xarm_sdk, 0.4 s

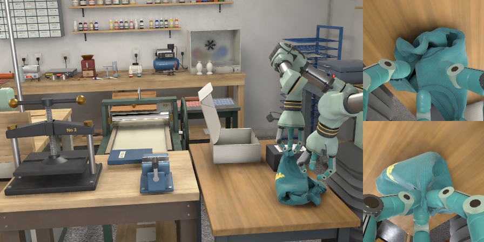R 397 -22 129, 10 19 -98, -98 -15 -13, 2, tips 0 -9 144, 8 6 143, -7 1 142. L 378 135 122, 11 -30 -95, 98 20 5, 35, tips 0 26 146, 22 -13 146, -22 -13 145. Base. Camera 859 1251 622, -7 -96 -27, -100 8 -3
right.set_servo_cartesian([397.4, -21.5, 129.1, -172.6, 9.6, -79.9])
right.set_gripper_position(11)
right.move_thumb(0.0, -9.5, 143.9)
right.move_index(7.8, 5.8, 142.5)
right.move_middle(-7.5, 1.1, 141.9)
left.set_servo_cartesian([377.6, 134.8, 122.1, 177.1, 18.1, 100.5])
left.set_gripper_position(212)
left.move_thumb(0.0, 26.3, 145.8)
left.move_index(22.0, -12.8, 145.5)
left.move_middle(-21.9, -12.7, 145.3)
base.move(0.0, 0.0, 0.0)

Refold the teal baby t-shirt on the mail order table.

right.set_servo_cartesian([397.3, -21.7, 129.1, -172.6, 9.6, -79.9])
right.set_gripper_position(75)
right.move_thumb(0.0, 8.8, 132.6)
right.move_index(-15.0, -8.4, 124.5)
right.move_middle(14.7, -8.1, 125.8)
left.set_servo_cartesian([365.2, 122.9, 112.8, 175.5, 18.5, 107.6])
left.set_gripper_position(236)
left.move_thumb(0.0, 28.3, 146.8)
left.move_index(24.0, -13.8, 146.5)
left.move_middle(-23.9, -13.7, 146.3)
base.move(0.0, 0.1, 0.0)
